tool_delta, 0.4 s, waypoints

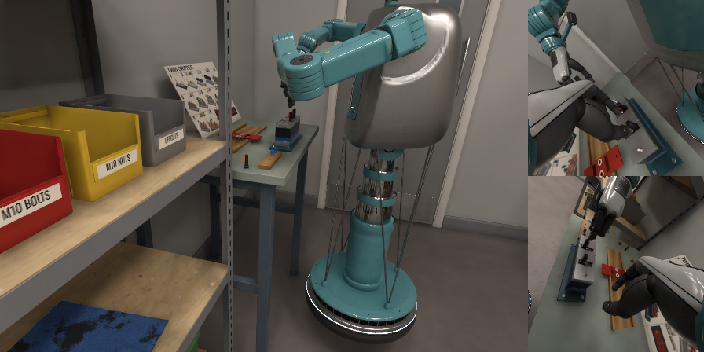R 114 190 1383, 0 100 -1, -75 0 -66, 15, tips 15 26 124, 15 68 125, 6 43 74. L 107 200 1205, -1 100 1, -30 1 -95, 15, tips 15 -26 125, 15 -68 125, 6 -43 74. Base. Camera 1210, 1 37 93, 100 -3 0

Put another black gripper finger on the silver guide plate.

R500500500500500500501t500501500i500500500m500500500 L490523480499500455501t500500500i500500500m500500500
